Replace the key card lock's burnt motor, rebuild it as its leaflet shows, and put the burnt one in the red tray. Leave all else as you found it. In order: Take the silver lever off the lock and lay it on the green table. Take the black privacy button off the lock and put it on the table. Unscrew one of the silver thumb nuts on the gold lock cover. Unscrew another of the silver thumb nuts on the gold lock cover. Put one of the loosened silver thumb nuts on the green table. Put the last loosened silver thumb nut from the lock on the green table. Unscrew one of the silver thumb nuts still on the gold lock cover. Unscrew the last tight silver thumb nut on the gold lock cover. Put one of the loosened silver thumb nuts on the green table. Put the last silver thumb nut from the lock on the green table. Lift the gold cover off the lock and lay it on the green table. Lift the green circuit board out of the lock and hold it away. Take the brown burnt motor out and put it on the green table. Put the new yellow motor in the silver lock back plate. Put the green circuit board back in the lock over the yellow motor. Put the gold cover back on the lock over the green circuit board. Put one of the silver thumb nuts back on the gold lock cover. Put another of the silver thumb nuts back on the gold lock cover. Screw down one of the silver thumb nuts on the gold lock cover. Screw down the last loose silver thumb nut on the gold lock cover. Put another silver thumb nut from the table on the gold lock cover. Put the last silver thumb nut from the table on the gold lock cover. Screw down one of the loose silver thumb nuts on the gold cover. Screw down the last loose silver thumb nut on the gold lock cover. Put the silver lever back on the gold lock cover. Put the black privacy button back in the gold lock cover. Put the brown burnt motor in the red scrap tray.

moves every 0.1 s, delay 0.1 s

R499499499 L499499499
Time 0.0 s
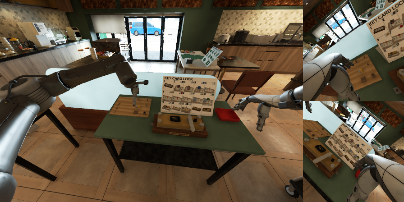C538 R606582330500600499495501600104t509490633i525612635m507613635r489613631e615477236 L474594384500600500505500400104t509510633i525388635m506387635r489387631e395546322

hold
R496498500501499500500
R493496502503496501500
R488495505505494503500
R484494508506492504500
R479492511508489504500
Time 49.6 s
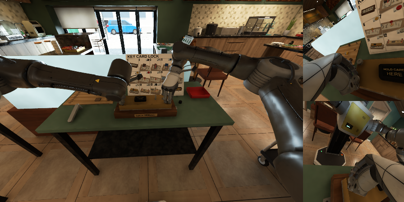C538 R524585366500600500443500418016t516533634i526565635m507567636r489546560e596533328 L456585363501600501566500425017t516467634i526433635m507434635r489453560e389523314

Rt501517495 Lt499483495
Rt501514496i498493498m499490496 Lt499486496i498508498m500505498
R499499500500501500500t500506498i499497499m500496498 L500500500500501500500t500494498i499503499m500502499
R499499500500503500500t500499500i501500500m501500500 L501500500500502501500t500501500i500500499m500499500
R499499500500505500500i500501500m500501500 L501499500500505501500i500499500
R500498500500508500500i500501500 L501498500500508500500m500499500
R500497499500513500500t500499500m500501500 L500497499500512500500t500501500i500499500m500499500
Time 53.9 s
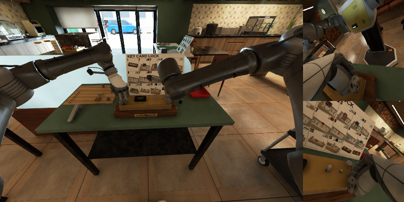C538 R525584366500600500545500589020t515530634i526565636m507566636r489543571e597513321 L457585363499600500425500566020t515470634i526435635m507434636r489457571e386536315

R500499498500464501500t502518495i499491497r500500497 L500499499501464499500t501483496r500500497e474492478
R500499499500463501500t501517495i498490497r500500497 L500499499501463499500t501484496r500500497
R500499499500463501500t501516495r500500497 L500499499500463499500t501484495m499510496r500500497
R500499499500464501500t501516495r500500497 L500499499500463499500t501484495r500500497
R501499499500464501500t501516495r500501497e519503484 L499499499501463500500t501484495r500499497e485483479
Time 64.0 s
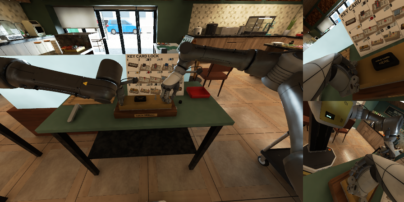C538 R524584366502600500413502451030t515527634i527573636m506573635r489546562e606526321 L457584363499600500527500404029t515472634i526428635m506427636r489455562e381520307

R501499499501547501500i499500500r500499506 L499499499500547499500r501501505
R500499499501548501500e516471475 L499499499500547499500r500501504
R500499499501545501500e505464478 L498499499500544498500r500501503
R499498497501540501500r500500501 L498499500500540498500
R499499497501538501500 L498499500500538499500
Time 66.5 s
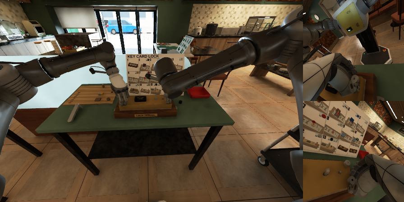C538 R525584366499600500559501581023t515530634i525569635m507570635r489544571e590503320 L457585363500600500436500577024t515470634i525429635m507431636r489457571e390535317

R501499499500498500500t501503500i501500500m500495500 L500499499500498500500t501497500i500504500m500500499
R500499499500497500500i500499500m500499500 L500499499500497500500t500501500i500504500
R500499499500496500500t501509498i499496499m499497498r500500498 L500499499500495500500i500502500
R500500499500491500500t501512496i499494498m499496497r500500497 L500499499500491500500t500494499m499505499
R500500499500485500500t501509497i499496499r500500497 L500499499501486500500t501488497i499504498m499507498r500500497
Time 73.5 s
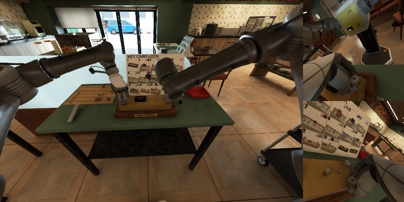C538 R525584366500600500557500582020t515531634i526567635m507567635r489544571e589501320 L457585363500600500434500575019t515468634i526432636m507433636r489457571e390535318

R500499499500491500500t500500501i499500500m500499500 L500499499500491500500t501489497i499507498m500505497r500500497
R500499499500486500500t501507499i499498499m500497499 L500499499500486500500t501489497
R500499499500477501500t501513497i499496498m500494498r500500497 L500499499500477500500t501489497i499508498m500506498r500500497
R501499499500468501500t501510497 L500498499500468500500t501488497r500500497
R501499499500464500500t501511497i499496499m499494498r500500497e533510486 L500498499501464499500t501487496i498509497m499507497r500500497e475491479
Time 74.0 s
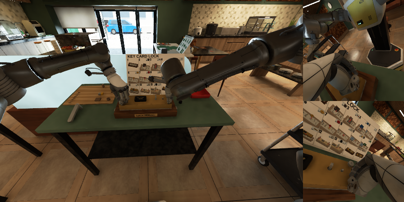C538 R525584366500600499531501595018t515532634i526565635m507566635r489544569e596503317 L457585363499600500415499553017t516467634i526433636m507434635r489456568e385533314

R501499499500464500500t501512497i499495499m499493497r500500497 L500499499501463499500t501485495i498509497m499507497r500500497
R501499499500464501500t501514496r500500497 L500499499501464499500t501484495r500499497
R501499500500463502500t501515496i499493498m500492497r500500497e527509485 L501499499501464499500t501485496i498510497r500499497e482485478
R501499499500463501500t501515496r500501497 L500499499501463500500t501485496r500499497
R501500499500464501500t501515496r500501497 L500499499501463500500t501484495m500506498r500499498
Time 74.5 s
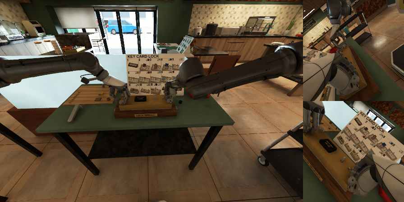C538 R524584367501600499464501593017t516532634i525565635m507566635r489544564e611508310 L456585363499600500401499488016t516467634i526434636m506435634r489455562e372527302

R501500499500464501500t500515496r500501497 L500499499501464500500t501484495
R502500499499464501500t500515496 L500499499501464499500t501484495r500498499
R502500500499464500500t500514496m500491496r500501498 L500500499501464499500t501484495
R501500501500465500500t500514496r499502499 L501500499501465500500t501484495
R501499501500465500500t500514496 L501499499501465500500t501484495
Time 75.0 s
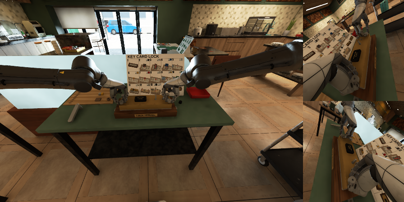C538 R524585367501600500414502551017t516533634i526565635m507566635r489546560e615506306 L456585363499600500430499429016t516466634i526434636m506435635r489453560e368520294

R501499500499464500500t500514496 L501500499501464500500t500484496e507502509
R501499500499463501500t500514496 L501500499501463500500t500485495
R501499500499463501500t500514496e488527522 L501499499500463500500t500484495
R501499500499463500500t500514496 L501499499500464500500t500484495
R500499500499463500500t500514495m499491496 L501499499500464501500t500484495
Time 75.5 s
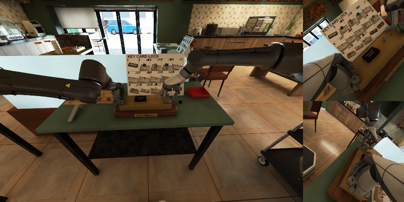C538 R524584366501600501401501486017t516533634i526565635m507567635r488547560e613517313 L456585363501600500490500401016t516466634i526434636m506435635r489453560e372520299

R500499500499464500500t500514495e474518524 L501499499500463501500t500484495e530492525
R501499500499464500500t500514496 L501500499500463501500t500484495
R500499500500463499500t500514496 L501500500499463501500t500484495
R499499500500464499500t499513496e466510521 L501499500499464501500t500484495
R499499500499475499500t499513496 L501499500499476502500t500484495m500505498
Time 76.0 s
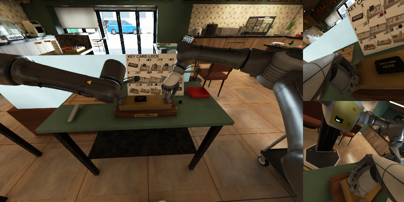C538 R524584366500600501432501427017t516533634i526566635m507567635r488547560e601526324 L456585363501600501554500416016t516467634i526434636m506435635r489453560e386517310

Rt499513496 L501499499499490502500t500484495
Rt499513496 L501499499t500484495
Rt499513496 Lt500484495
Rt499512497i499494498m500492497 Lt500486496i498508497
R500499500500501500500t500505499i500497499m500497499 L501499499500501500500t500494498i499503499m500502499
R500499500500502500500t500499500i500501500m499500500 L501499499500503500500t500501500i500499500m500499500
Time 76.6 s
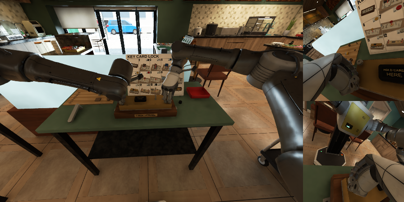C538 R524584366501600500443500418017t516533634i526566635m507567635r488547560e595527328 L456585363500600500566501425016t516467634i526434636m506435635r489453560e391516313

R500499500500505500500m500501500 L501499499499506500500
R500498499500508500500t500499500 L500499499499508501500m500499500
R500498499500513500500t500499500i499500500m500500499 L500498499500512501500t500501500i500499500m500499500
R500497499501518500500t500498500i500502500m500502500e512494492 L500497499500518500500t500502500i500498500m500498500e486501490
R500497498501528500500t499495500i500507500m500506500r500499502 L500497498500528499500t499506500i500493500m500493500r500501502
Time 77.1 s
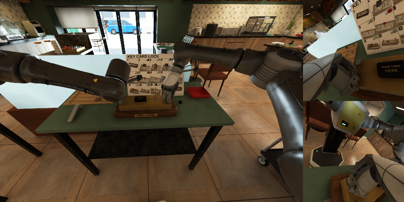C538 R524584366501600500433500425021t515531634i526568636m507569635r488547560e598527326 L456585363499600500556501417020t515469634i526432636m506432635r489453560e389516311

R500498498500539500500i500508499m500506499r501498506e528486479 L499498498500539500500t499506500i500493500m500492500r500502506
R500498499500545501500i500505500m500504500r501497507 L499499499500545500500t499503500i499495500m501495500r500503507
R500498499501547501500m500501500r500498507 L499500499500547499500r500502507
R501499499501547501500i500499500r500499505e520473473 L499500499500547499500r500501505e474506475
R501499498501547501500 L499500499500546499500
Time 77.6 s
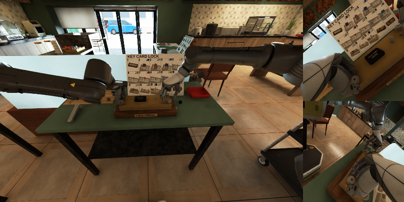C538 R524584367502600500401502487033t515527634i526576635m507576635r489544568e611518315 L457584363499600500489500401034t514474634i526425636m507424635r489456568e373520300

R500499498501542501500e500462479 L499499499500542499500
R499499498501536501500r500500501 L499498500499537499500r500500501
R500499498501534500500 L499498500499534499500
R500499497501535500500e504503498 L500499500499535499500
R500499497501538500500 L500499500500537499500
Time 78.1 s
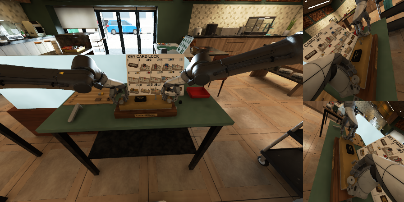C538 R525584367501600499418502558033t515526634i526575635m507575635r489543571e612500304 L456584363499600500424499435034t514474634i525425636m507425635r489457571e369518294

R501500500501541501500 L501499500499540500500
R499500500501544501500 L501499499499544500500
R499500500501546500500 L502499498499547499500
R499499499501547499500e464490521 L501499498498547500500e527520533
R499499499501547499500 L501499498498547501500
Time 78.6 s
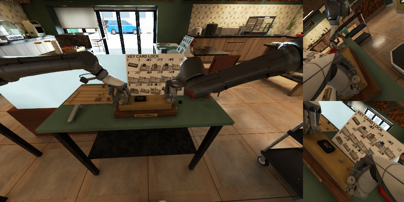C538 R525584366499600498482501598033t515526634i526575635m507575635r489543571e609504309 L456584363500600502400500507034t514474634i525425636m507425635r489456571e373527303

R500499499501547498500e452486521 L501498498499547501500
R500500499500540498500 L501500498499540501500
R500501499500529498500 L501502498498529501500
R500502499500517498500 L500502498498517501500
L500501499499507501500
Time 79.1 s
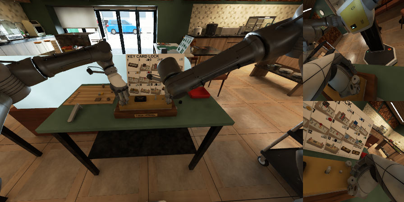C538 R525584366499600500554501584033t515526634i526575635m507575635r489543571e590499318 L457584363501600501432500573034t514474634i525425636m507425635r489456571e388533316

Le506497503
L501499498500500501500
R501499499500500500500
Rt500499500i500501500 L500499499i500501500
R500499499t500502500i500497500m500496500 Lt501496500i500505500m500504500
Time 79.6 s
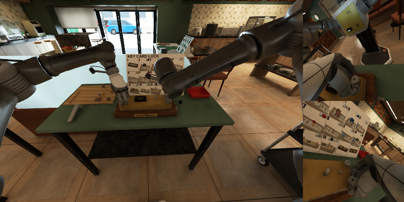C538 R525584366500600500559500581033t515526634i526575635m507575635r489543571e588499319 L457585363500600500436500577034t514474634i525425636m507425635r489456571e390532317

Rt501504500i500496500m500495500 L500499500t501495500i500506500m500505500
Ri500496500m500495500 Li500506500m500505500
R500499499500499500500t500503500i500496500m500495500 L501499499500499500500t501496500i500506500m500505500
Rt500503500i500496500m500495500 Lt501497500i500506500m500505500
R501499499500498500500i500496500m500495500 L500499499500498500500t501496500i500501499m500505500
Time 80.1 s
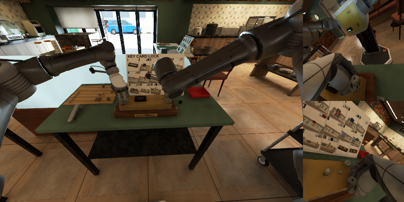C538 R525584366500600500559500581024t515530634i526571635m507569635r489543571e588499319 L457585363500600500436500577022t515469634i526432636m507431635r489456571e390533317

R501499499500497500500t500499500i500496500m500499500 L500499499500497500500t500501500m500505500
R500499499500496500500i500496500 L500499499500496500500t500497499i499506499m500502499
R500499499500493500500t500499500i500496500m500501499e505500498 L500499499500493500500t501491498i499509499m499504498r500500498
R500499499500488500500t500503500i499499500m500497499 L500499499501488500500t501486496i499510498m499505497r500500497
R500499498500480500500t501510498i499497498m500494498r500500498 L500499499501479500500t501485496i498510497m499506497r500500497
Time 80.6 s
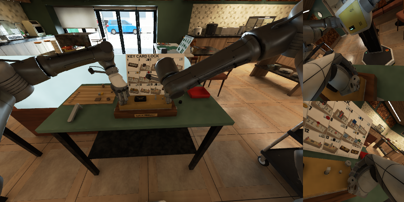C538 R525584366500600499553501585021t515529634i526565636m507567635r489543571e589499318 L457585363500600499430500572018t515468634i526434636m507434635r489456571e389532316

R500499498500471501500t501510498i499496498r500500497 L500500499500470500500t501484495i498511496m500506497r500500497
R501499499500465501500t501510497i499494498r500500497e534511488 L500499499500465500500t501483495r500500497e476492480
R501499499500463501500t500511497i499493498m499494498r500500497 L499499499501464500500t501483495r500500497
R501499498500463501500t501513497i499492498m499494498r500500497 L499499499501463499500t501483495m500505498r500500497
R501499499500464501500t501514496i499491497m499493497r500500497e527510485 L499499498501463499500t501483495r500499497e481485477
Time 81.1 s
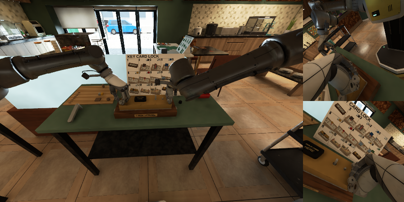C538 R525584366501600499501501600017t516532634i526566635m507565635r489543568e604503312 L457585363499600500404499526016t516467634i526434636m507436634r489456566e378529307

R501499499500464501500t500514496r500501497 L499499498501463499500t501483495r500499497
R501500499500464501500t500514496m500493497r500501497 L499499498501463500500t501483495
R501500499500464501500t500514496r500501497e508497491 L500500499501464500500t501483495r500499498
R501500499499464501500t500514496r500501497 L500499499501464499500t501484495
R501500499499464501500t500514496e495493500 L500499498501464499500t501483495r500499499
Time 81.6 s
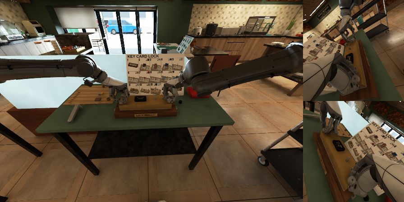C538 R524584366501600499438501579016t516533634i526566635m506565635r489545563e614504305 L456585364498600500409498459016t516467634i527434636m507436634r489455561e370519296

R500500500500465500500t500513496i498490497r500501499e500510507 L501500498501465500500t501483495r499499499
R500500500500466500500t500513496r500501499 L501500498501465500500t501484495i497512496
R501500500499465500500t500514496 L502499499501464500500t501484495
R501500499499463500500t500514496 L501499499501463500500t501484495
R501500499499463501500t500514496 L501500499501463500500t501483495
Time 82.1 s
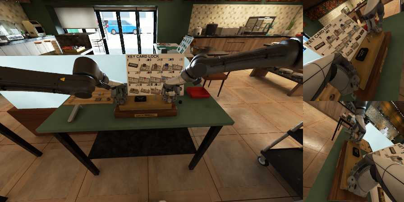C538 R524584367501600500403501525016t516533634i526566635m506565635r489546560e614510309 L456585363499600499453499412016t516467634i526434636m507436634r488454560e370517295

R500500499499463501500t499514496e484526524 L502500499501463500500t501483495e520496520
R500500499498463500500t499514496 L502499499501464501500t501483495
R500499499499464499500t499514496 L502499499500464501500t501483495
R500499499499464499500t499514496e471515523 L502499499500463501500t501483495m500505498
R500500499499463499500t499514496 L501499499500463501500t501483495
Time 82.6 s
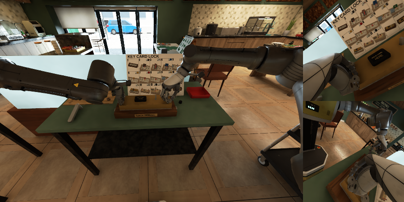C538 R524584366500600501409501458016t516533634i526566635m506565635r489546560e608523319 L456585363500600500519500402016t516467634i526434636m507436634r488454560e380516304

R500500499499463499500t499514496 L502499499500464501500t501483494e534492522
R500499499499472499500t499514496 L502499500500472501500t501483494
R500499499499486499500t499514496 L502499499501486501500t501483495
Rt499514496 Lt501483495
Rt499514496 Lt501483495
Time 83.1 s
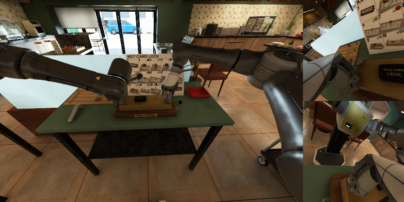C538 R524584366500600500443500418016t516533634i526566635m506565635r489546560e596528327 L456585363500600501566500425016t516467634i526434636m507436634r488454560e392513312

Rt498511497i498492497m500495498 Lt500483495
Rt498508498i498493498m500496499 L501499500t500483495
R501498499t498509498 L501498500t500483495m500504499
R501497499t498509497m500496498 L501497500t500483495
R501496499t498509497 L501496500t500483495
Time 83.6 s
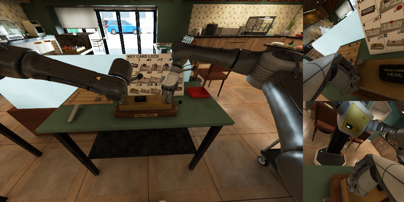C538 R524584366500600500444500417017t516532634i526566635m506565635r489546560e595527328 L456585363500600501566501425016t516467634i526434636m507436635r488454560e392512312

R501495499t498509498 L502495499t500483495
R501495499t498509498 L502494499t500483495
R501495499t498510497 L501493499t500483495
R501494499t498512496i499492497m500495498 L501493499t500483495
R501495499t498510497i499493498 L501495500t500483495
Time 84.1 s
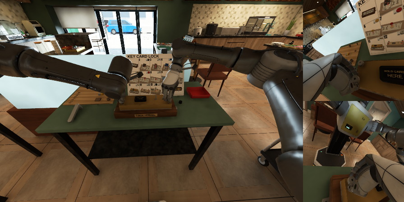C538 R524582366500600500444500417017t516532634i526566635m507565635r489546560e595527327 L456582363500600501566501425016t516467634i526434636m507436635r488454560e392511312

Rt497509498m500496499 Lt500486496i498510497m499503499
Rt497510498 Lt499488497i499509497m500502499
Rt497510498 Lt499488497m500502499
Rt497510497i499495498 Lt499488497
Rt497510497 Lt499488496
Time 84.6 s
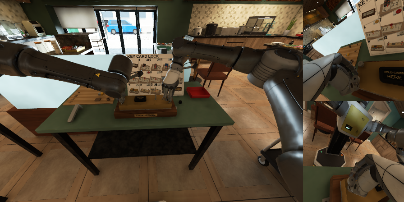C538 R524581366500600500444500417017t515531634i526565635m507564635r489546560e595526327 L457582363500600501566501425017t516468634i527434636m507435635r488454560e392511311

R501498499t497510497 L499497498t499488496
R503491500500502500500t497510497e499495499 L496490497500502500500t499488496
R506484501500505500500t497510497e502490496 L491483496500505500500t499488497
R510485503500511500500t497510497 L483485494500511500500t499488497
R515491506500516500500t497510497 L477492492500516500500t499488497
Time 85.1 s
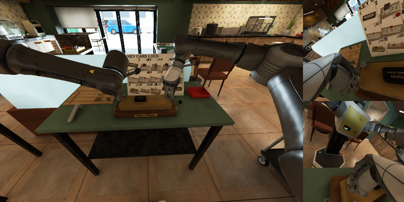C538 R526577366500600500439500421017t515532634i526566635m507564635r489546560e596524326 L454577362499600501562501421017t516468634i527434636m507435635r488454560e390509309

R517495508500518500500t497510497 L473497492499519500500t500487496
R518497508501519500500t497510497 L472498492499520500500t500485496i498510497m500503499e464506468
R518498508501519500500t497511497i498494498m500496498 L473498493500519500500t500483495i497511496m500504498e465506466
R518498507500518500500t497510497 L473499493500519500500t500483495m500505498e467508465
R518499507500518500500t496510497 L473499493500519499500t500483495
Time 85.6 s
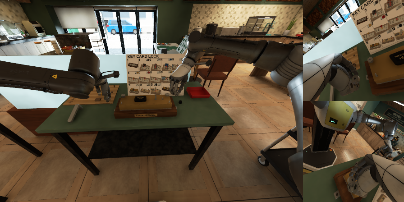C538 R535575372501600500416501446017t516532634i525566635m507564635r489546560e606522320 L439576359499600500531500405016t516467634i526434636m507435635r488454560e371511293

R517499508500519500500t496510497 L473499493500519499500t500483495
R518499508500519500500t496510497 L473498492500519500500t500483495
R519499508501519500500t496510498e513496489 L473497492500519500500t500483495
R518499508501519500500t496510498e513494487 L473498493500519499500t500483495
R517498507501518500500t496511497e512496488 L472499493500519499500t500483495
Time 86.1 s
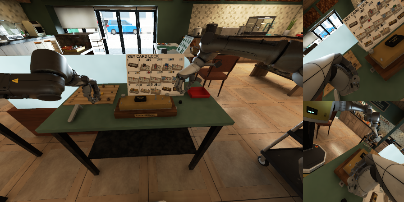C538 R545575377501600499402501478017t515531634i525566635m507564635r489546560e615520313 L425575355499600500495500400016t516467634i526434636m507436635r488454560e357515273

R518499507500518500500t496510497i500495499e512497487 L472501493500519500500t500483495
R518500507500518500500t496510497 L474504493500519500500t500483495
R518500507501519500500t496510497 L477510493500519500500t500483495
R518499507501519500500t496510497i499494498 L481516493500519500500t500483495
R518499506501518500500t496511497 L487521495500519500500t500483495
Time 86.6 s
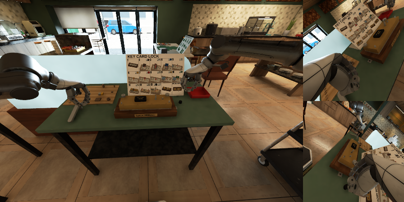C538 R555576381501600499401501513017t515532634i526566635m507564635r489546560e622518306 L411579352500600500460500408016t516467634i526434636m507436635r488454560e351518257

R518501506501518500500t495510497 L493524497500520500500t500483495
R518505506500519500500t495510497e507495489 L497526498500520500500t500483495m499504499
R517507506500519500500t495511497 L500527499500518500500t500483495
R514510506501518500500t496513496i498494498m500495498 L500530499500514500500t500483495
R511514505501518500500t496514496i498493498 L499531499500510500500t500484495i498512496e502506515
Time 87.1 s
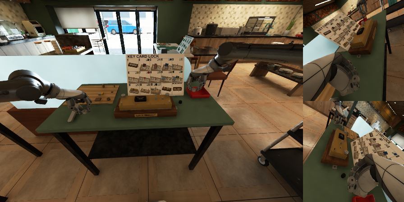C538 R564578385501600499412501547017t515532634i526565635m507564635r489546560e627516299 L408593352500600500431500428016t516467634i526434636m507435635r488454560e350521258

R508516503501519500500t496515495m500494497 L499527499t499484495
R505517501501519500500t496515495i499492497 L499520500t499484495
R502518499501519500500t496515495 L500511499t499486496i498511497m500503499
R501518499501519499500t496514496 Lt499489497i498509497m500502499
R500518499500518500500t496515496e497498503 Lt499489497
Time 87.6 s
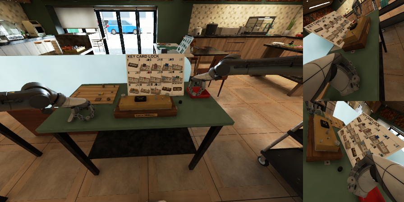C538 R567588387500600499433501575016t516532633i526565635m507564634r489546560e629515295 L408605352500600500426500432016t516467634i526434636m506435635r488454560e350524262

R499520499500517500500t495515496 Lt498489497
R499524498501513500500t495515496 Lt498488497
R499527498501509500500t495515496 Lt498488497
R500525498t495515495 Lt498488496
R500519499t495512496i499494498m500496498 Lt498488496
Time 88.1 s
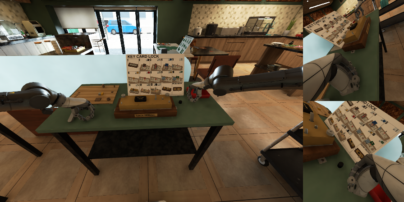C538 R567600387500600499453501588017t516532634i526565635m507564634r489546560e629518297 L408604352500600500427500432017t516468634i525434636m506435635r488454560e350524262

R500510499t495510497i499495499m500497499 Lt498488496
R500503499t495510497 Lt498488497
Rt495510497 Lt498488497
Rt495510497 Lt498488497
Rt495510497 Lt498488496
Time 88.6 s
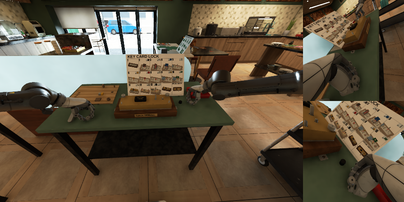C538 R567604387500600499453501588017t516532633i526566635m507565635r489546560e629521298 L408604352500600500427500432017t516468634i525434636m506435635r488454560e350524262

Rt495510497 Lt498488496
Rt497505499i499497499m500498499 Lt499494499i500505499m500501500
Rt500501500i500501500m500499500 Lt500500501i500501500m500501500
Rt500499500m500501500 Lt500501500i500499500m500499500
Ri500501500 L501499500
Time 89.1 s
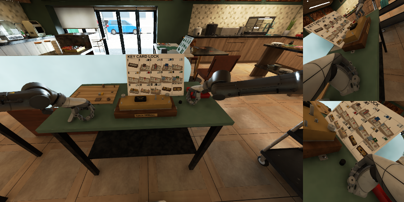C538 R567604387500600499453501588019t515531634i526567635m507565635r489546560e629521298 L408604352500600500427500432019t515469635i526433636m506435635r488454560e350524262

Rt500499500i500501500m500502500 Lt500500499i499499500m500498500
R501499499i500501500 L501499499t500501500i499499500m500498500
Rt499495500i500505500m500505500r500500501 Lt499505500i500494500m500495500r500500501
Rt499494500i500508500m500509500r500498505 Lt499507500i500491499m500491500r500502505
R500492500500501500500t499496500r500499506 L501492499i500493499m500492500r501503507
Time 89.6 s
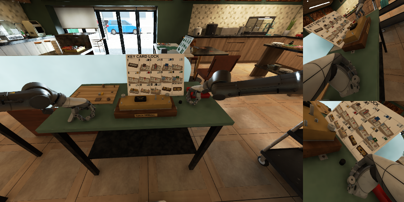C538 R567604387500600499453501588027t515527634i526571635m507569635r489546561e629521298 L408604352500600500427500432027t515473634i525429636m507431635r488454561e350524263

R500481500t500499500r500499506 L501480499t500502500r501502507
R499471499500505500500t500501500r500499506e497485496 L500471499500505501500t500499500r500501506
R499465499501512500500 L499468499500512501500r500500504
R499463499500516500500r500499503 L500468500499517500500
R500464500500518500500 L501467500499520500500
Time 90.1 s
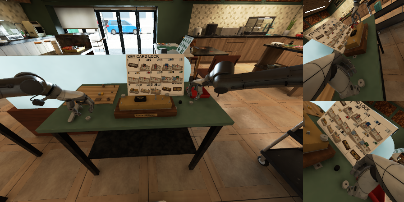C538 R567592387500600500465500594034t514525634i526576636m507576635r489544570e629516296 L408592352499600501419500441035t514475634i525423635m507424635r489457571e351521261

R497465500500518499500 L502467501499520500500
R492465498500518499500 L504468502499520499500
R483469497500518500500e484482509 L508471504499520500500e510493523
R474478497500518500500 L514475508500520500500
R467487496500518499500 L519482512500520500500
